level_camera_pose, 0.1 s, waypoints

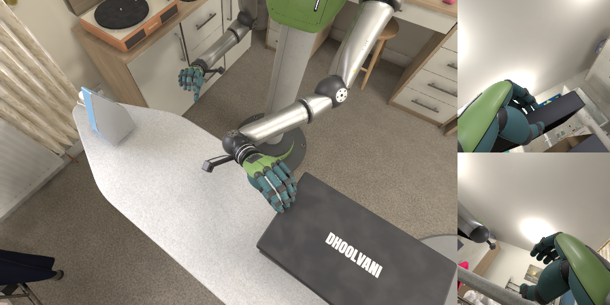R -142 668 593, -3 14 -99, -1 -99 -14, 52, tips 15 14 124, 21 80 125, 4 81 125, -13 80 122, -28 83 109. L 97 523 138, 50 23 -84, -9 97 21, 23, tips 16 -30 124, 20 -67 126, 4 -67 126, -13 -67 121, -28 -65 109. Camera 1588, -2 89 46, 100 2 0
R465667398497514401499401486052t500500500i500500500m500500500r500500500l500500500 L524631285550523416491597521023t500500500i500500500m500500500r500500500l500500500

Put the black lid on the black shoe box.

R465667398497514401499401486051l501499500 L526633284548523415491597521008t502478492i501510497m500509497r500501499
